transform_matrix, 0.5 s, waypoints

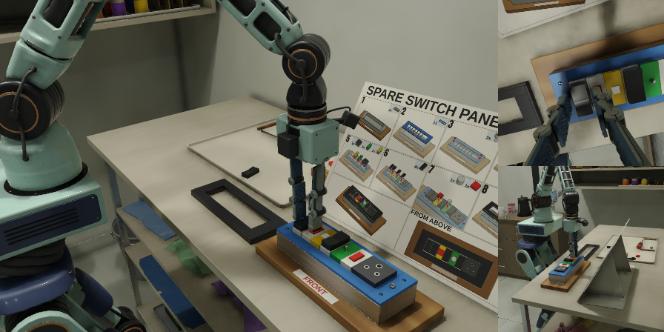R 395 -324 100, 0 0 -100, 0 -100 0, 31. Base. Camera -73 -866 545, 49 76 -44, 82 -56 -6
matrix: 1.000 -0.005 0.005 0.395 -0.005 -1.000 0.003 -0.324 0.005 -0.003 -1.000 0.100; gripper: 0.031
base: 0.000 0.000 0.000

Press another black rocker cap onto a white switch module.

matrix: 1.000 0.004 0.007 0.403 0.004 -1.000 0.002 -0.299 0.007 -0.002 -1.000 0.128; gripper: 0.032
